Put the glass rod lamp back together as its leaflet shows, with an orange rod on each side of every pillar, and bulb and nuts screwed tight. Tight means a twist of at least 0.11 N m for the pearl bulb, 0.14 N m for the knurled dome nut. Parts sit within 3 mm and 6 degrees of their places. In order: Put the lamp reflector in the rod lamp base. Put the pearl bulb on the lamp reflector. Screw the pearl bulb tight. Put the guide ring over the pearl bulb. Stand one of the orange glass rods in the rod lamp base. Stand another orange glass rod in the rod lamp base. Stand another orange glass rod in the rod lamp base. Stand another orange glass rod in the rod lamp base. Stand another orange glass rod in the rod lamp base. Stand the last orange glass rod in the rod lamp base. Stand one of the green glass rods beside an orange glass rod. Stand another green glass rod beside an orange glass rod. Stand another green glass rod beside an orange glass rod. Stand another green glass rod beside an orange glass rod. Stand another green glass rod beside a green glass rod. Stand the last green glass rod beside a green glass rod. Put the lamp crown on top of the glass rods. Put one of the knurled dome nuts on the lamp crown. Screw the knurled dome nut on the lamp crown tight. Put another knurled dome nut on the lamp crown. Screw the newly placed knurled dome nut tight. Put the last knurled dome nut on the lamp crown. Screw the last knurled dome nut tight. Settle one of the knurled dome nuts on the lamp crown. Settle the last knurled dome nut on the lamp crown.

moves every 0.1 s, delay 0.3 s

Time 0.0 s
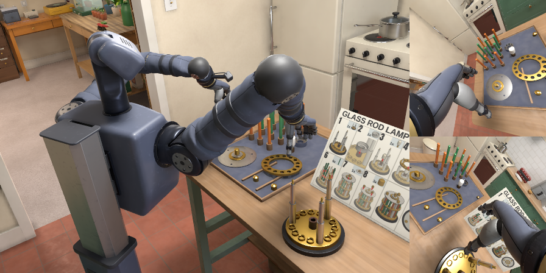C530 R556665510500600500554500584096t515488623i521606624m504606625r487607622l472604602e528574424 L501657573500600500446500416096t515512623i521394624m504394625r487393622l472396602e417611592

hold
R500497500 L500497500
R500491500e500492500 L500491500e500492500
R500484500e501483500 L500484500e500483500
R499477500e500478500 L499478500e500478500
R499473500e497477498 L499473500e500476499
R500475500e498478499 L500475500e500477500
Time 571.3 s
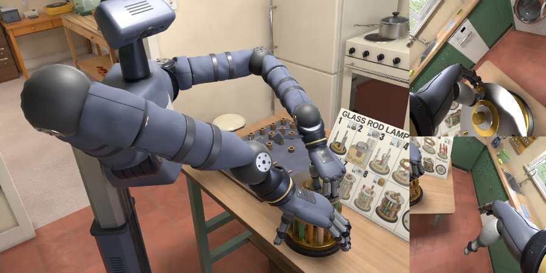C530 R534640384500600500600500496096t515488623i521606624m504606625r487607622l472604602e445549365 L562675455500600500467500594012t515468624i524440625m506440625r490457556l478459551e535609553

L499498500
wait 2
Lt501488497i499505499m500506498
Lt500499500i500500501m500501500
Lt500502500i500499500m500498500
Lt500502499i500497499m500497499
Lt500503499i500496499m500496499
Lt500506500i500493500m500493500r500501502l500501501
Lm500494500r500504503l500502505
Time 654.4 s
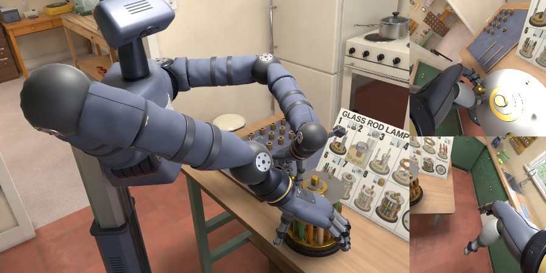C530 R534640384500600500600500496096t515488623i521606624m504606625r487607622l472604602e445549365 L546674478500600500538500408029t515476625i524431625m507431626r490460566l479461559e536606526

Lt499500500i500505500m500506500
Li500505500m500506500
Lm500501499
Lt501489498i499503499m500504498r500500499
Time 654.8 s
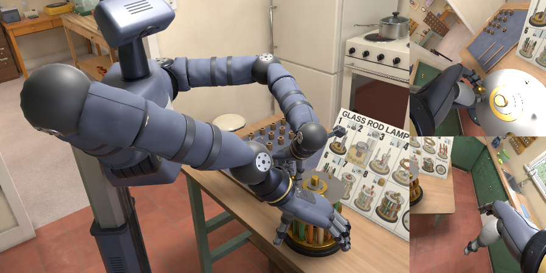C530 R534640384500600500600500496096t515488623i521606624m504606625r487607622l472604602e445549365 L546674478500600500538500407017t515470625i524438625m506439626r490460566l479461559e536606526

Lt502481495i499505498m500507496r500500497l500500498
Lt502479493i498506497m499509496l501500497
Lt501484495i499506498m499508497r500500497
Lr500500497l501499497
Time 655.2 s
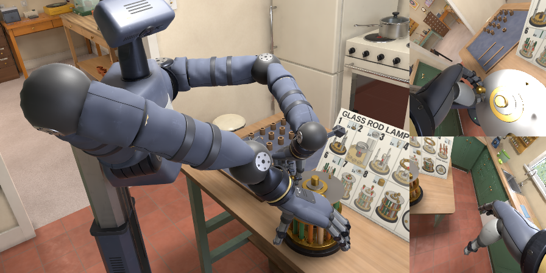C530 R534640384500600500600500496096t515488623i521606624m504606625r487607622l472604602e445549365 L546674478500600500538500408015t515470625i524440626m506440626r490460566l479461559e536606526

Lt501486496r500500497
Lr500500497l500500498
L500499501r500500497l500500498
L500499501500501500500
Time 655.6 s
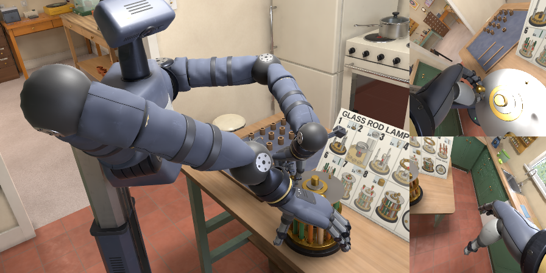C530 R534640384500600500600500496096t515488623i521606624m504606625r487607622l472604602e445549365 L546674478500600500538500407013t515468624i524440625m505441626r490460562l479461556e536606526

L500499501500503500500r500499497l500499498
L500499501500506500500
L500500501500509500500
L500500501500510500500t500485495r499499499l500499499
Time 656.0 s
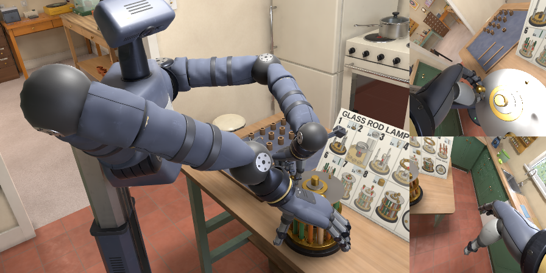C530 R534640384500600500600500496096t515488623i521606624m504606625r487607622l472604602e445549365 L546674478500600500537500407013t516469625i524440625m505441626r491460559l479460553e536606526

L500500501500510500500
L500500501500510500500m501506497r499499499
L500500501500509500500r500499499l500499499
L500500501500509500500
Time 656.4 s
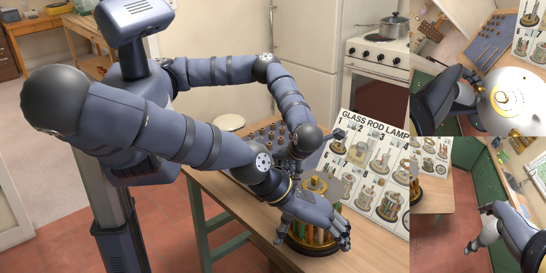C530 R534640384500600500600500496096t515488623i521606624m504606625r487607622l472604602e445549365 L546674478500600500524500403013t516469625i524440625m505441626r490459557l479459552e536605526

L501500501500511500500
L501500501500513500500t501483495i498507498m499508497r500499500
L501500501500515500500t501482494i498507497e500491501
Re501499500 L501500501500516500500t501480493i498508497m499509496
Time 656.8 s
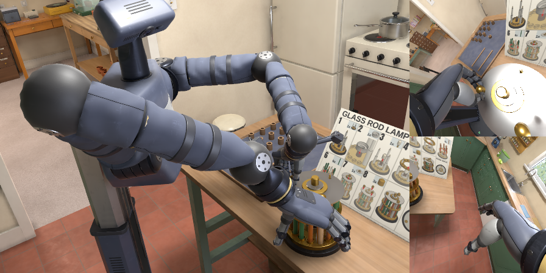C530 R534640384500600500600500496096t515488623i521606624m504606625r487607622l472604602e445549365 L546674478500600500510500401013t515469624i524441625m507441625r490458556l478458551e536603526

L500500501500517500500t501479493i499509497e499485501
L500499501499517500500
L500500501500517500500
L500499501500517500500
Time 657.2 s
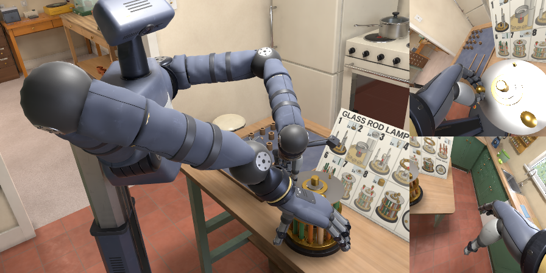C530 R534641384500600500600500496096t515488623i521606624m504606625r487607622l472604602e446548365 L546674478500600500487500401013t515469624i523441625m506441625r490457556l478458551e536599526

L500499501500517500500t501485496i498505498m500506498
L500499501500517500500t501484495i498506498m500506497
L500499501500517500500t501482494i498507497m500507497
L500499501499517500500t501480493i498509497m500508496
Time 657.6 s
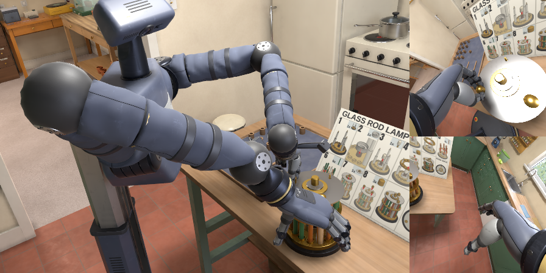C530 R534640384500600500600500496096t515488623i521606624m504606625r487607622l472604602e446548365 L546674478500600500462500408012t515469624i524441625m506441625r490457556l478458551e536596528

L500499501499517500500t501479493
L501500501500517500500
L501500501500517499500t501481494i499508497
L501499501500517499500t501479493i499509497e500497511
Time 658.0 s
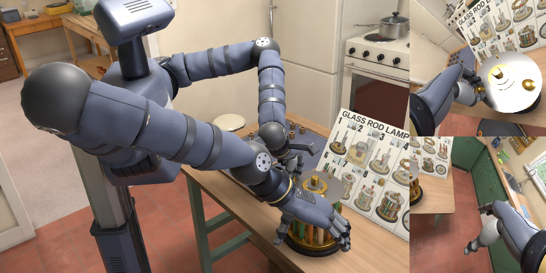C530 R534640384500600500600500496096t515488623i521606624m504606625r487607622l472604602e446548365 L546674478500600500439500421013t515469624i524441625m506441625r490457556l478458551e536593531

L501499501500517500500
L501500501500517500500
L501500501500517500500
L501500501500517500500
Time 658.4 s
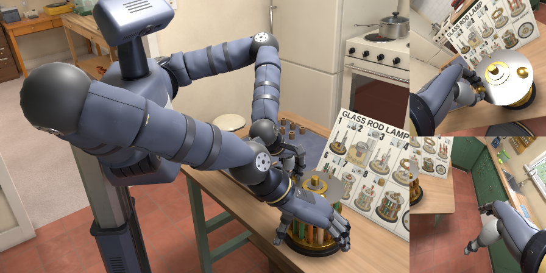C530 R534640384500600500600500496096t515488623i521606624m504606625r487607622l472604602e446548365 L546674478500600500421500439012t515469624i524441625m506441625r490457556l478458551e535591535

L501499501500517500500
L501499501500517500500
L501500501500517500500
L501500501499517500500e499499518
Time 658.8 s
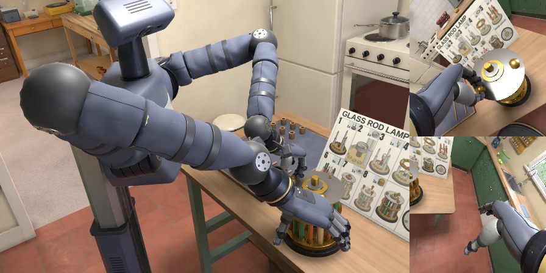C530 R534640384500600500600500496096t515488623i521606624m504606625r487607622l472604602e445548365 L546674478500600500408500461012t515469624i524441625m506441625r490457556l478458551e535589539

L501499501499517500500e499503520
L501499501500517500500
L501499501500517500500
L501499500500517500500
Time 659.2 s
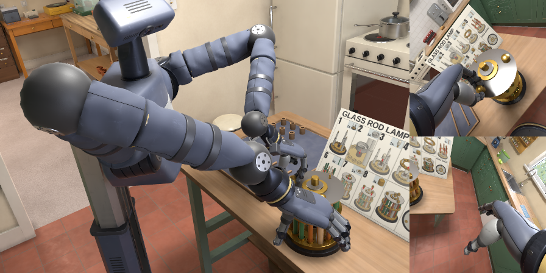C530 R534640384500600500600500496096t515488623i521606624m504606625r487607622l472604602e446548365 L547674478500600500401500487012t515469624i525441625m506441625r490457556l478458551e534589546

L501499500500517500500
L501499501499517500500
L501499501499517500500t500481494m500507497
L501499501500517500500t501479493i497509496m500508497
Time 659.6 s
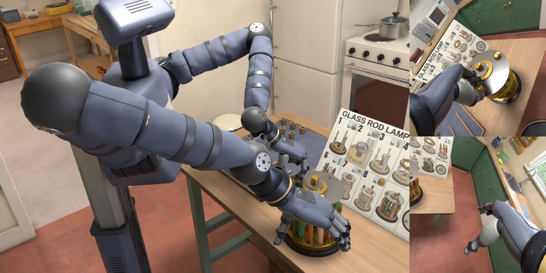C530 R534640384500600500600500496096t515488623i521606624m504606625r487607622l472604602e446548365 L547674478500600501401500513012t515468624i525441625m506441625r490457556l478458551e533587553

L500499501500517500500
L501499500500517500500i497510496
L501499500500517500500t500480493
L501499500500517500500
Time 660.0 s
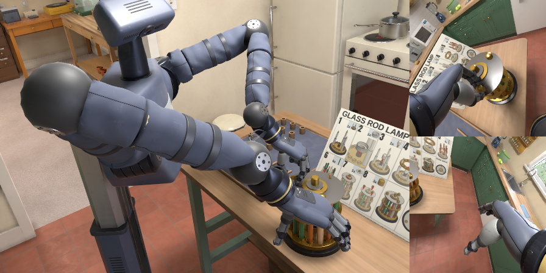C530 R534640384500600500600500496096t515488623i521606624m504606625r487607622l472604602e446548365 L547674478500600500407500538012t516468624i524440625m506441625r490457556l478458551e531586559

L501499500499517501500
L501499500499517501500
L501499500500517500500e496499509
L500500500500517500500
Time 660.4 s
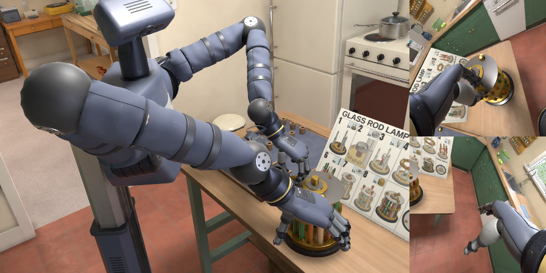C530 R534640384500600500600500496096t515488623i521606624m504606625r487607622l472604602e446548365 L547674478501600500420500561012t516468624i524440625m506441626r490457556l478458551e529584563

L500500500500517500500e497496504
L500500500500517501500t500483494i498509497m500507497e498496503
L500500500500516501500t499486496i499508498m500505498e498496501
L500500500500514500500e499496500
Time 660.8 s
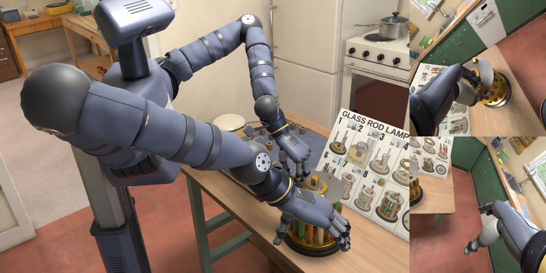C530 R534640384500600500600500496096t515488623i521606624m504606625r487607622l472604602e445549365 L547674478500600500439500579012t515468624i524440625m506441626r490457556l478458551e527583566

L500500500500512500500
L500500500500509500500i498508497e499492495
L500499500500507500500e499496498
L500499500500505500500
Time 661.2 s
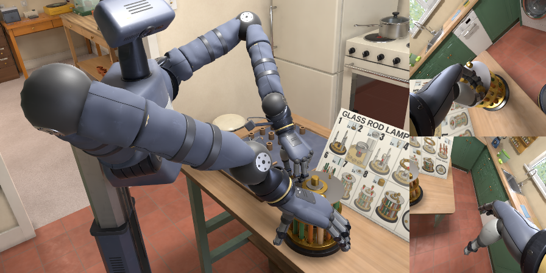C530 R534640384500600500600500496096t515488623i521606624m504606625r487607622l472604602e446548365 L547674478500600500458500591013t515468624i524440625m506441626r490457556l478458551e527580566

Lt501486495
hold
hold
hold
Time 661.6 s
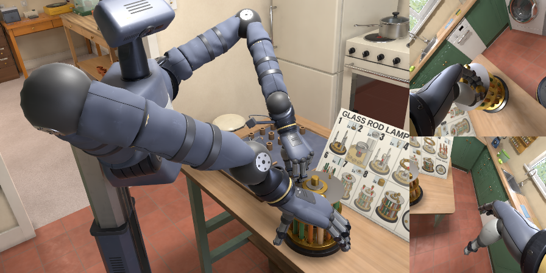C530 R534640384500600500600500496096t515488623i521606624m504606625r487607622l472604602e445548365 L547674478500600500467500594013t514468625i524440625m506441626r490457556l478458551e527579565

hold
L500498500
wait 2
Lt501489497i499506498m500504498
Lt500496499i500502499m500501499
Lt500501500i500499500m500499500
Lt500502500i500498500m500498500
Lt500503500i499497500m500497500
Lt500504500i500496500m500496500
Lt500506500i500494500m500492500r500502503l500502504
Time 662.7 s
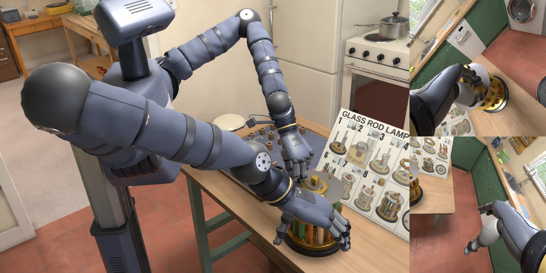C530 R534640384500600500600500496096t515488623i521606624m504606625r487607622l472604602e445548365 L547674478500600500467500594017t515470625i524438625m506439626r490457556l478458551e527579565

L500501500t500503500i500495500r500503504l500501503
Lr500501505l501502506
Lr500501503l500501503
Lm501500500l500500503
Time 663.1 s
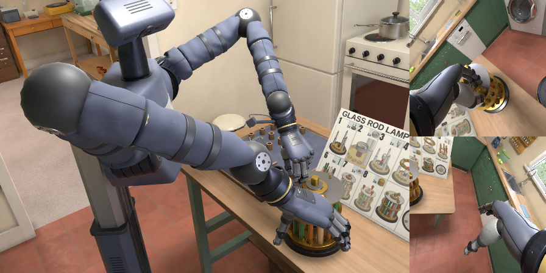C530 R534640384500600500600500496096t515488623i521606624m504606625r487607622l472604602e445548365 L547674478500600500467500594028t514476625i524432625m506432626r490459558l478459553e527579565

Lr500500502l500500502
Lr500500502
Ll500500502
Lr500500502l500500501
Lr500500502
Lr500500502l501501501
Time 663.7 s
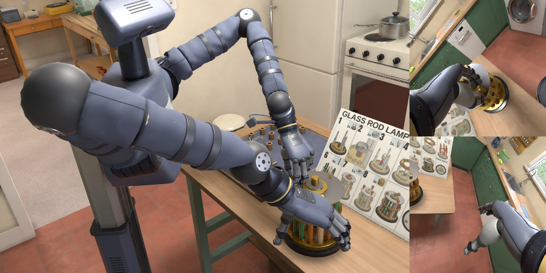C530 R534640384500600500600500496096t515488623i521606624m504606625r487607622l472604602e445548365 L547674478500600500467500594029t514475624i524431625m507431626r490460563l478460558e527579564

L500499500500499500500r500500502
L499499501500496500500
L499498501500493500500
L500497501500491500500
L499496500500489500500
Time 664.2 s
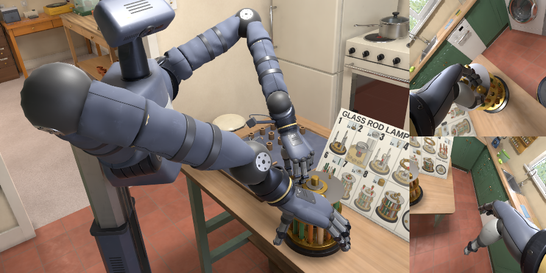C530 R534640384500600500600500496096t515488623i521606624m504606625r487607622l472604602e445548365 L547674478500600500464500593029t514475624i524431625m507431626r490460566l479461559e527580565

L499496499500487500500
L500496499500487500500
L501497499500488500500
L500498500500488500500
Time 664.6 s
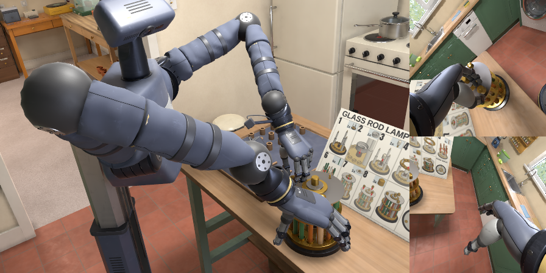C530 R534640384500600500600500496096t515488623i521606624m504606625r487607622l472604602e445548365 L547672478500600500450500586029t514475624i524431625m507431626r490460566l479461560e527584569

L500498500500488500500
L500498500500488500500
L500500500500487500500
L500500500500486500500
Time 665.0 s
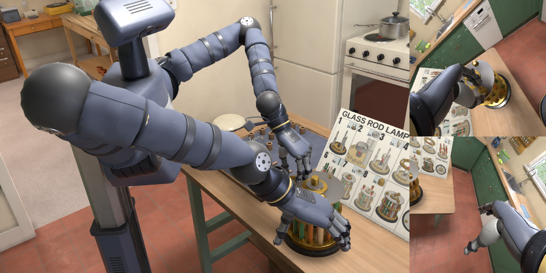C530 R534640384500600500600500496096t515488623i521606624m504606625r487607622l472604602e445548365 L547671478500600500436500577029t514475624i524431625m507431626r490460566l479461560e527587570

L500500500500485500500
L500500500500485500500
L500500500500486500500
L499501500500488500500
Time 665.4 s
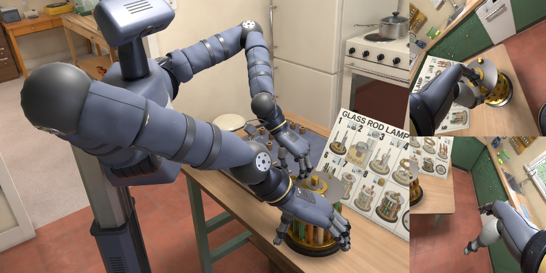C530 R534640384500600500600500496096t515488623i521606624m504606625r487607622l472604602e445548365 L547671478500600500420500560029t514475624i524431625m507431626r490460566l479461560e529590568

L499500500500488500500
L500500500501488500500e503499488
L500500501501488500500
L501500501500487499500
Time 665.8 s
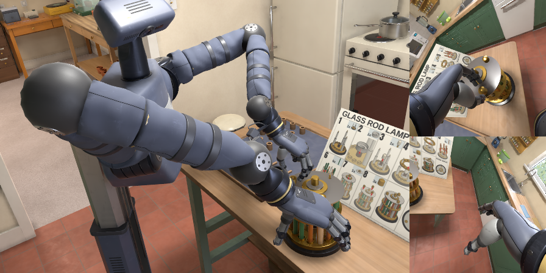C530 R534640384500600500600500496096t515488623i521606624m504606625r487607622l472604602e445548365 L547671478500600499410500543029t514475624i524431625m507431626r490460566l479461560e530592564

L500501499500487500500
L500502499500485500500
L500501500500483500500
L500501501500483500500
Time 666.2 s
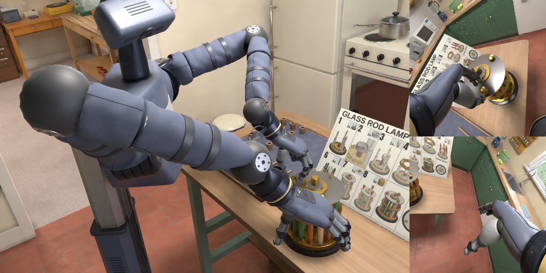C530 R534640384500600500600500496096t515488623i521606624m504606625r487607622l472604602e445549365 L547671478500600500404500527029t514475624i524431625m507431626r490460566l479461560e531592561

L499502500501482500500
L500502500501482500500
L500502500500482500500
L500502501500482500500
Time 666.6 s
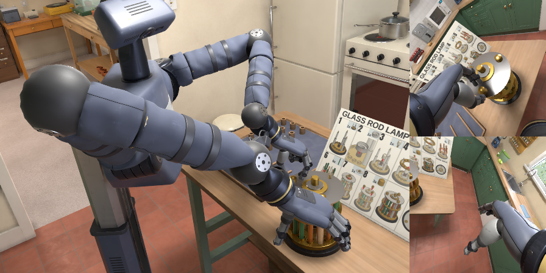C530 R534640384500600500600500496096t515488623i521606624m504606625r487607622l472604602e445549365 L547672478500600500400500499029t514475624i524431625m507431626r490460566l479461560e534595553

L499502501500482500500
L499501500500482500500
L499501500500483500500
L500501500501483500500
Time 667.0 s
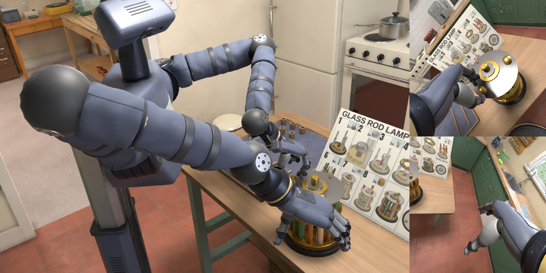C530 R534640384500600500600500496096t515488623i521606624m504606625r487607622l472604602e445549365 L547673478500600500404500471029t514475624i524431625m507431626r490460566l479461560e535597546

L500501500501482500500
L500501500500482500500
L500501500500482500500
L500501500500482500500e500502487
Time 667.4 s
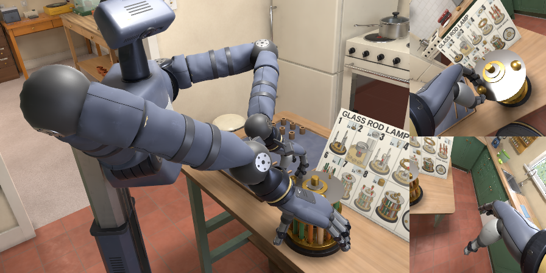C530 R534640384500600500600500496096t515488623i521606624m504606625r487607622l472604602e445549365 L547673478500600500415500447029t514475624i524431625m507431626r490460566l479461560e536600540

L500500500500482500500e499495486
Re502498499 L500500500500482500500e499490486
L500500500500482500500e498489486
L500500500500482500500
